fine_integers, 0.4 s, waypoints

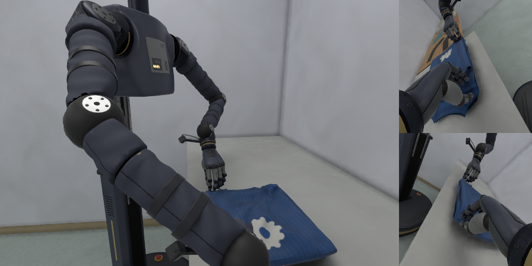R 441 -273 60, -10 32 -94, -28 90 34, 2, tips 14 37 124, 21 54 126, 4 55 124, -12 51 121, -27 50 110. L 304 15 71, 6 -8 -99, -55 83 -10, 32, tips 15 -23 124, 21 -70 126, 3 -70 126, -13 -70 121, -28 -72 109. Base. Camera 541 -675 447, -36 90 -23, 93 37 -2
44123,-27301,6018,4515,-30102,-5268,208,1360,3736,12430,2144,5427,12645,437,5461,12352,-1213,5106,12145,-2735,5043,10962,30373,1500,7086,-8996,29738,-1524,3221,1468,-2307,12439,2118,-7033,12581,348,-7023,12567,-1263,-6998,12116,-2782,-7222,10941,0,0,0

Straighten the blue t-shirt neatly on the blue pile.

44131,-27322,5996,4501,-30107,-5258,9,1964,7527,10418,1892,3030,11507,481,4809,11993,-1144,4648,11935,-2730,5039,10962,30814,625,6491,-8888,29845,-1358,3156,1487,-2298,12443,2115,-7041,12579,419,-6957,12498,-1267,-7006,12113,-2721,-7247,10871,-2,0,-1
